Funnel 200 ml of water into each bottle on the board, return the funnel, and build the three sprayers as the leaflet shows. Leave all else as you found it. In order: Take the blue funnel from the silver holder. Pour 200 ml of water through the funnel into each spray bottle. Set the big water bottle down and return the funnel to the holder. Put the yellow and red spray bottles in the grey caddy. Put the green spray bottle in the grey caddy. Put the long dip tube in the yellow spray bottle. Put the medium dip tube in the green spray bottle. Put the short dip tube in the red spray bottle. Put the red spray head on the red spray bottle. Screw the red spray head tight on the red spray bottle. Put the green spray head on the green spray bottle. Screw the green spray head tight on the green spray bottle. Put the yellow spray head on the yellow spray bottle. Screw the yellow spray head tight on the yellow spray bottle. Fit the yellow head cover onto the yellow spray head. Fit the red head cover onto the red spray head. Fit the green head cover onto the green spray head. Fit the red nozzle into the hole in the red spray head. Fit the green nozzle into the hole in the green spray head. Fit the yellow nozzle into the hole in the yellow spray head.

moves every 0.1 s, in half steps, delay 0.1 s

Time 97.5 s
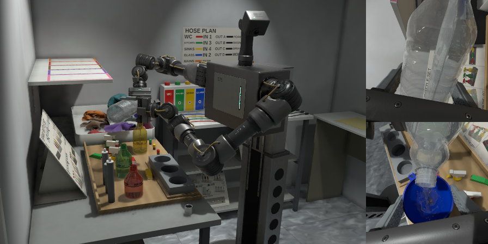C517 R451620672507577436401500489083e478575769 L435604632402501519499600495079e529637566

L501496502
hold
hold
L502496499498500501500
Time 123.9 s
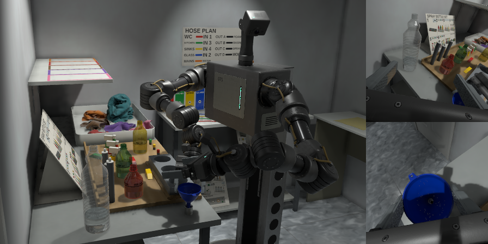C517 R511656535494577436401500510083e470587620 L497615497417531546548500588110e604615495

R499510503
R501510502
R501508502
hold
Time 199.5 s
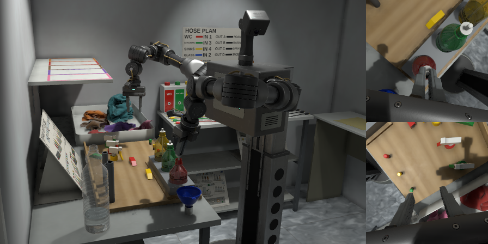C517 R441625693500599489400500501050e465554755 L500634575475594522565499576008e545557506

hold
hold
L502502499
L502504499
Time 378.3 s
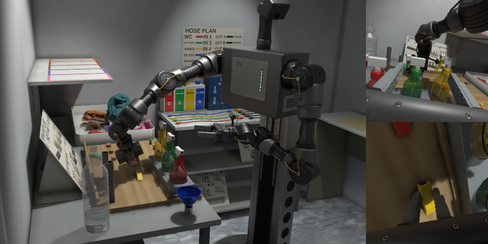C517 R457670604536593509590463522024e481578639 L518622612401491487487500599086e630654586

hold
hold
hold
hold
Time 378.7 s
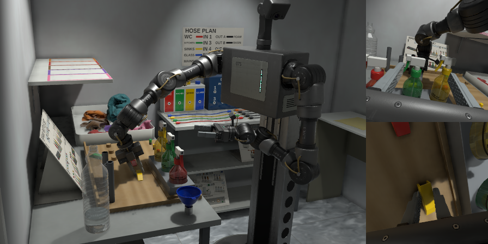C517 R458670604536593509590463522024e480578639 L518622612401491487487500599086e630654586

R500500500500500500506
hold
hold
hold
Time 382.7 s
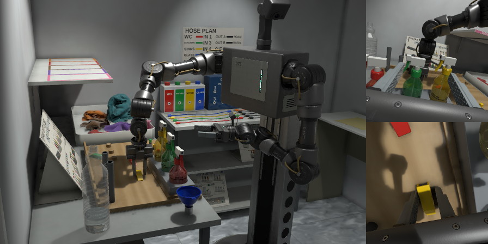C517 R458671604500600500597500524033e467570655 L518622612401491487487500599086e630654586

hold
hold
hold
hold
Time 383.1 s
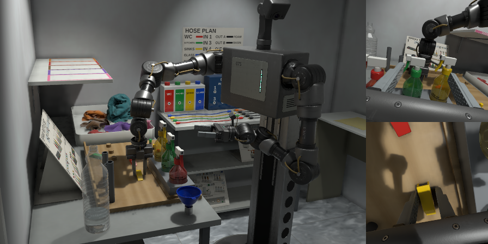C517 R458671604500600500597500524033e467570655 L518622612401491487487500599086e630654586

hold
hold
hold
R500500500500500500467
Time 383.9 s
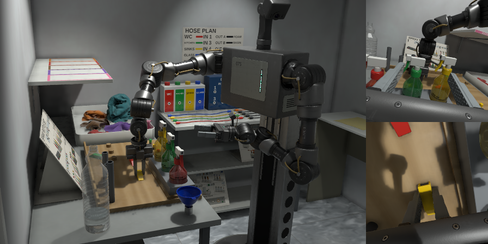C517 R458671604500600500597500524021e467570655 L518622612401491487487500599086e630654586

hold
hold
hold
hold
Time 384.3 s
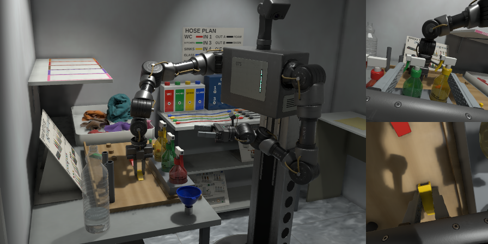C517 R458671604500600500597500524021e467570655 L518622612401491487487500599086e630654586

hold
hold
hold
hold
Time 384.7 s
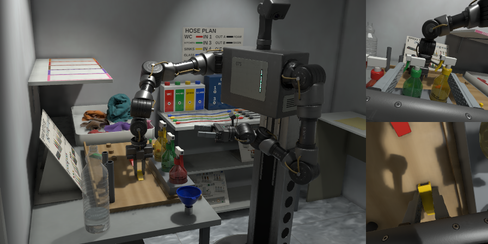C517 R458671604500600500597500524021e467570655 L518622612401491487487500599086e630654586

hold
hold
hold
hold
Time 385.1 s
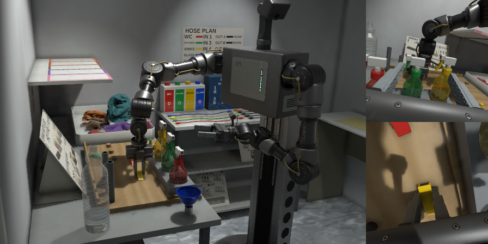C517 R458671604500600500597500524021e467570655 L518622612401491487487500599086e630654586

hold
hold
hold
hold
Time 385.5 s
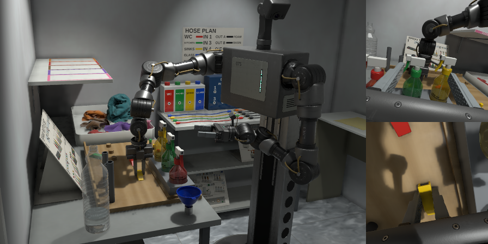C517 R458671604500600500597500524021e467570655 L518622612401491487487500599086e630654586

hold
hold
hold
hold
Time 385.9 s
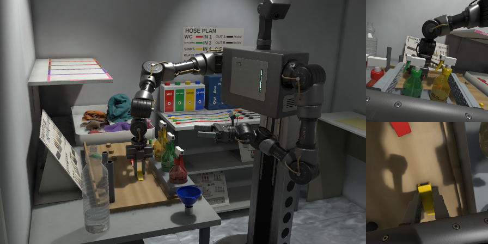C517 R458671604500600500597500524021e467570655 L518622612401491487487500599086e630654586

hold
hold
hold
hold
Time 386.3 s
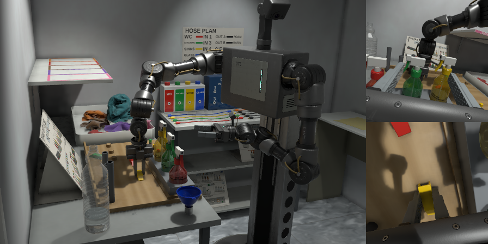C517 R458671604500600500597500524021e467570655 L518622612401491487487500599086e630654586

hold
hold
hold
hold
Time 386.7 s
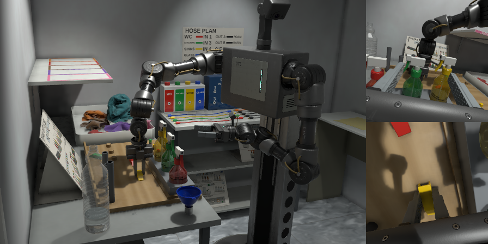C517 R458671604500600500597500524021e467570655 L518622612401491487487500599086e630654586

hold
hold
hold
hold
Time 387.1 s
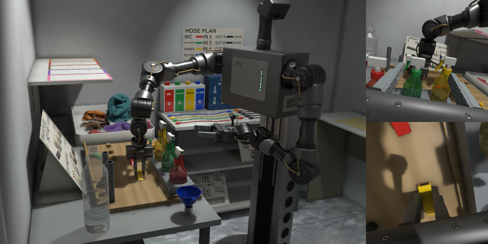C517 R458671604500600500597500524021e467570655 L518622612401491487487500599086e630654586

hold
hold
hold
hold
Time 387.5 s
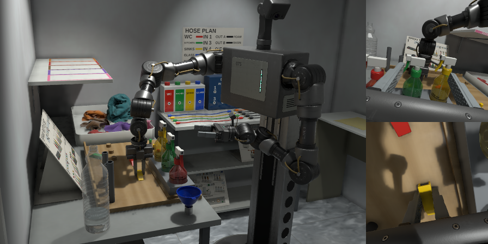C517 R458671604500600500597500524021e467570655 L518622612401491487487500599086e630654586

hold
hold
hold
hold
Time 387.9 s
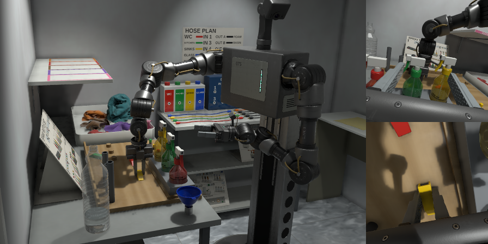C517 R458671604500600500597500524021e467570655 L518622612401491487487500599086e630654586

hold
hold
hold
hold
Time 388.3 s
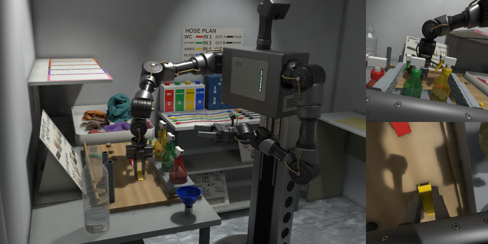C517 R458671604500600500597500524021e467570655 L518622612401491487487500599086e630654586

hold
hold
hold
hold
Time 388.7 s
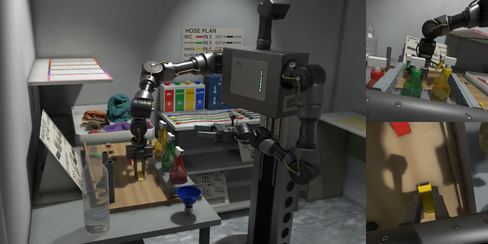C517 R458671604500600500597500524021e467570655 L518622612401491487487500599086e630654586

hold
hold
hold
hold
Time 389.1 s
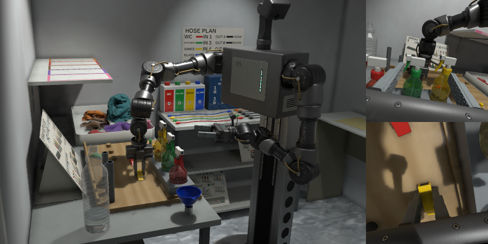C517 R458671604500600500597500524021e467570655 L518622612401491487487500599086e630654586

hold
hold
hold
hold
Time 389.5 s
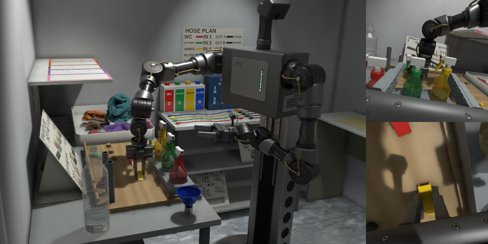C517 R458671604500600500597500524021e467570655 L518622612401491487487500599086e630654586

hold
hold
hold
hold
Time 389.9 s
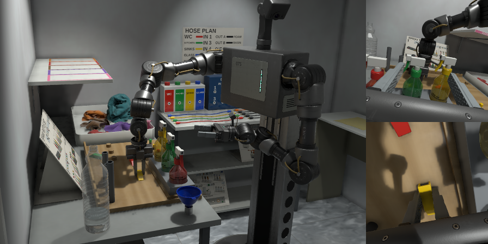C517 R458671604500600500597500524021e467570655 L518622612401491487487500599086e630654586

hold
hold
hold
hold
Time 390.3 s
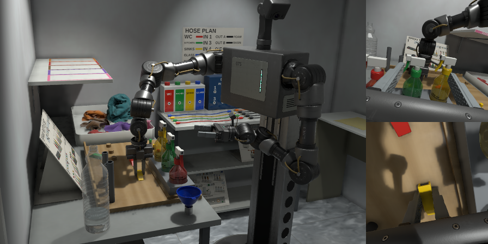C517 R458671604500600500597500524021e467570655 L518622612401491487487500599086e630654586

hold
hold
hold
hold
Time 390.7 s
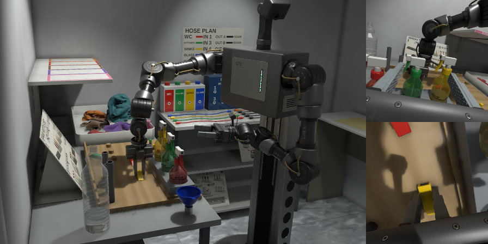C517 R458671604500600500597500524021e467570655 L518622612401491487487500599086e630654586

hold
hold
hold
hold
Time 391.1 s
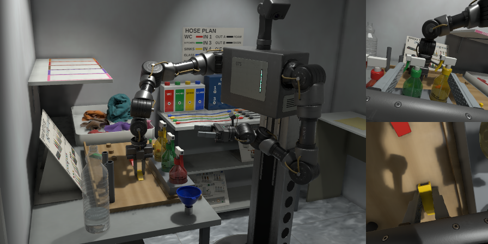C517 R458671604500600500597500524021e467570655 L518622612401491487487500599086e630654586

hold
hold
hold
hold
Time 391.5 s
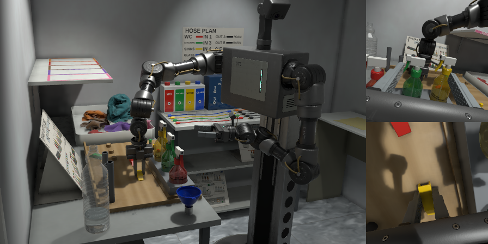C517 R458671604500600500597500524021e467570655 L518622612401491487487500599086e630654586

hold
hold
hold
hold
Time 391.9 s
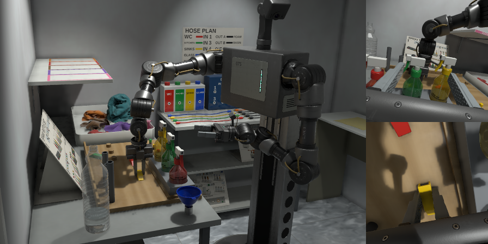C517 R458671604500600500597500524021e467570655 L518622612401491487487500599086e630654586

hold
hold
hold
hold
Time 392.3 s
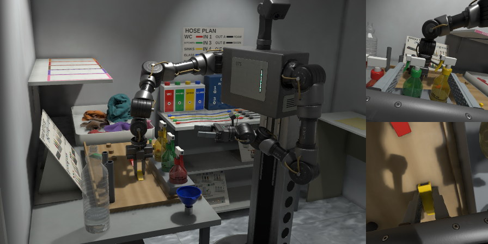C517 R458671604500600500597500524021e467570655 L518622612401491487487500599086e630654586

hold
hold
hold
hold
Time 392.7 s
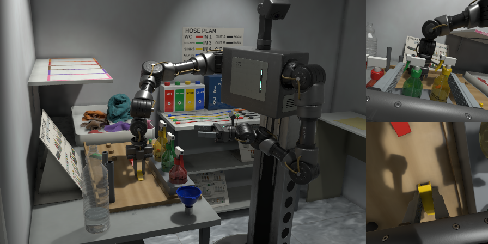C517 R458671604500600500597500524021e467570655 L518622612401491487487500599086e630654586

hold
hold
hold
hold
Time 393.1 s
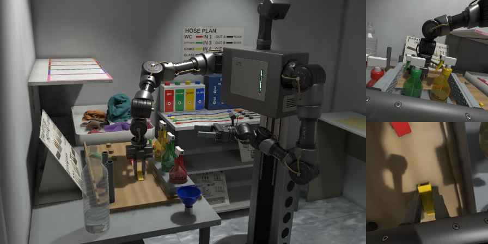C517 R458671604500600500597500524021e467570655 L518622612401491487487500599086e630654586

hold
hold
hold
hold
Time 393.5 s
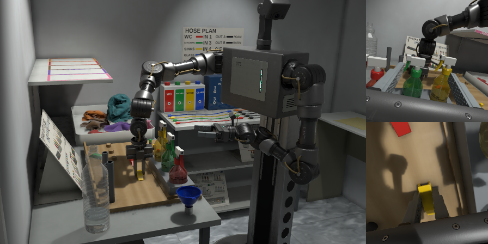C517 R458671604500600500597500524021e467570655 L518622612401491487487500599086e630654586

hold
hold
hold
hold
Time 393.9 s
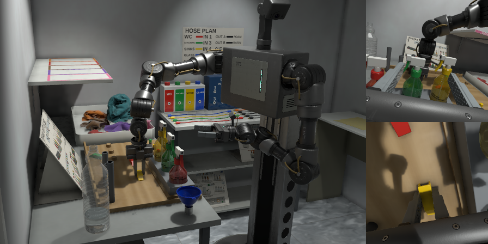C517 R458671604500600500597500524021e467570655 L518622612401491487487500599086e630654586

hold
hold
R500496500
R500492500500496500500
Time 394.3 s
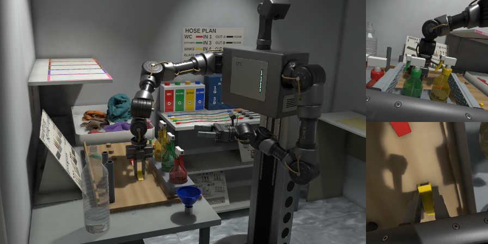C517 R458671604500600500597500524021e467570655 L518622612401491487487500599086e630654586

R498484501500494500500
R498478501500490500500
R497470499500488500500
R497464499500484500500
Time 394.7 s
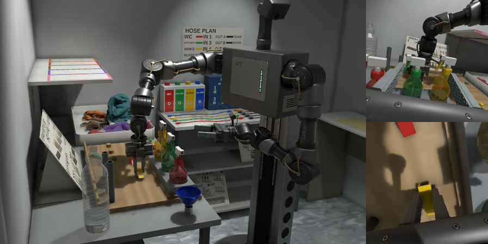C517 R458668604500600500596500529021e466568656 L518622612401491487487500599086e630654586

R496458499500478500500
R496458501500474500500
R496458501500472500500
R496462501500470500500
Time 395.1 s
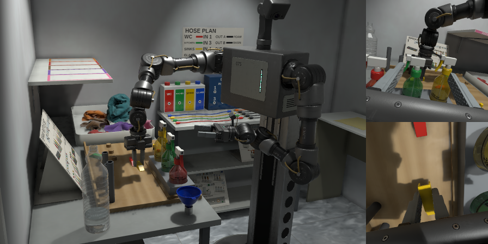C517 R457659604500600500589500546021e465560657 L518622612401491487487500599086e630654586

R497466503500466500500
R499468504500462500500
R501468504500460500500e503462501
R499466503500460500500
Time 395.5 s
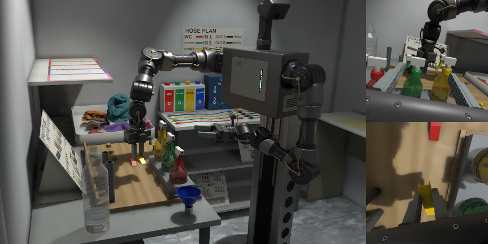C517 R456652604500600500574500567021e465553658 L518622612401491487487500599086e630654586

R499466503502460499500
R501466502502462499500
R501470504500462500500
R499470504500462500500
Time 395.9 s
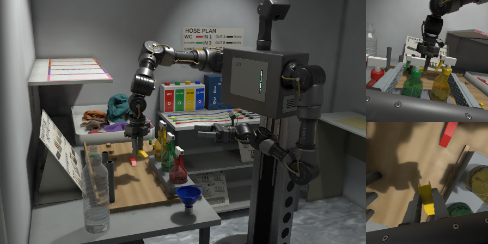C517 R456646605500600500556500583021e466548658 L518622612401491487487500599086e630655586

R499470504499460498500
R499468503500462500500
R499468504500462500500
R499468504500462500500
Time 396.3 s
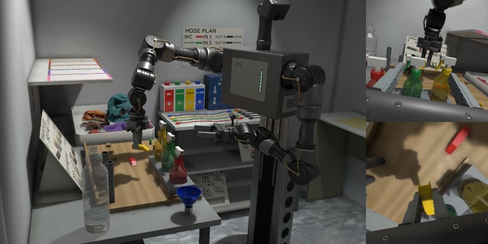C517 R456639606500600500528500596021e466540660 L518622612401491487487500599086e630655586

R501470504500460500500e500482511
R501468504500460500500
R503470508500462500500
R505470509500462500500
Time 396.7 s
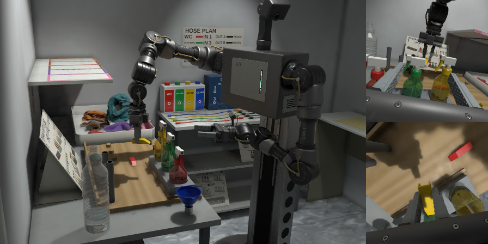C517 R456633607500600500503500600021e466537662 L518622612401491487487500599086e630655586

R508472510500460500500
R508472512500460500500
R509474514502462499500
R511474513502462499500
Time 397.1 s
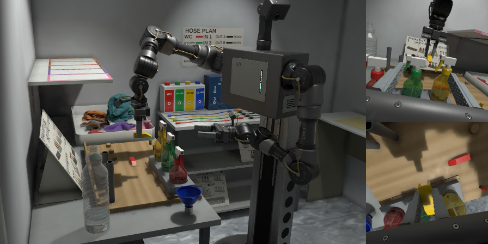C517 R458628609500600500476500597021e467532664 L518622612401491487487500599086e630655586

R511474513500462500500
R511472513500460500500e497484520
R511472513499460498500
R510472511499462498500
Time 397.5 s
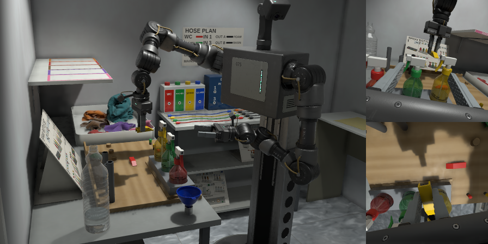C517 R460622611500600500450500587021e467527667 L518622612401491487487500599086e630655586

R510472511500462500500
R513474512500460500500
R513474512500460500500
R513474512500460500500
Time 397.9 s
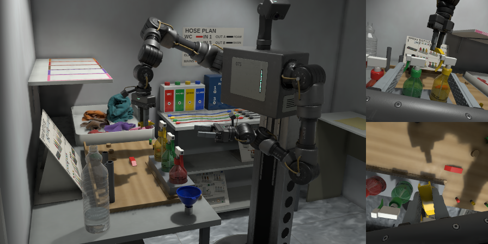C517 R462617614500600500428500570021e468522671 L518622612401491487487500599086e630654586

R511474513500462500500
R511476513500462500500
R514478514500460500500
R518482515502460499500
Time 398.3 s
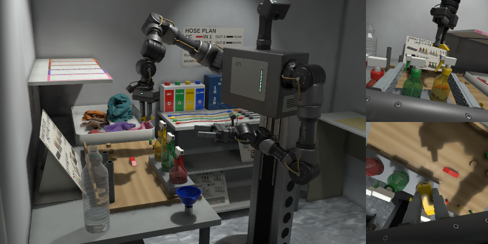C517 R464612616500600499412500547021e469517674 L518622612401491487487500599086e630654586

R521488518502462499500
R524492519500462500500
R526496520500462500500e506482517
R530496519500460500500e507482514
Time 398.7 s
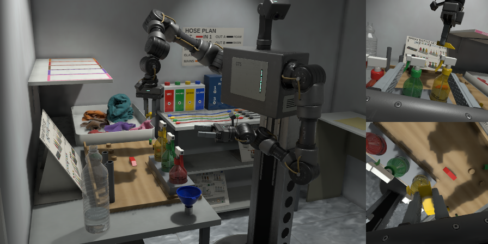C517 R470609621500600500402500518021e471513678 L518622612401491487487500599086e630654586

R530498519500460500500e507484513
R530500519499462498500
R529502522499462498500
R529504522500464500500
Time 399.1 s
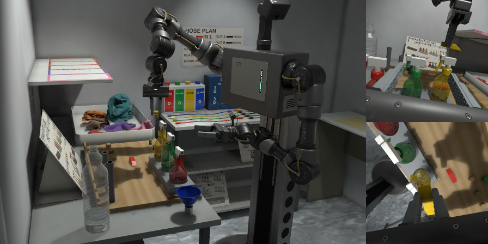C517 R475609624500600500400500494021e471510679 L518622612401491487487500599086e630655586

R528508518500468500500
R524510513500472500500
R519512510502480499500
R513514508500486500500
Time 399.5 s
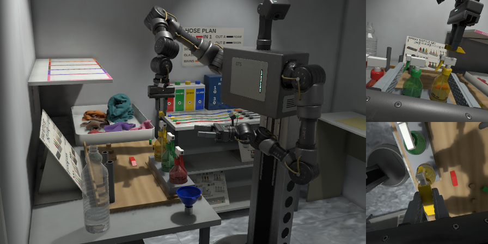C517 R480611628500600500404500472021e471510681 L518622612401491487487500599086e630655586

R508516504500492500500
R503516503e491516499
R501512502e487520500
R498506501500500500500e489518504
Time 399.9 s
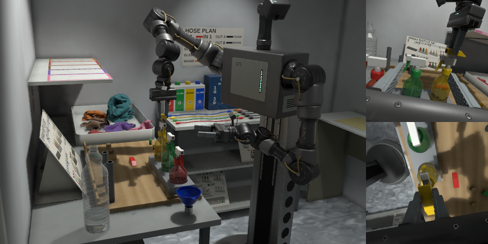C517 R481614629500600500406500467021e470512681 L518622612401491487487500599086e630655586

Re492510503
R500502500
hold
hold
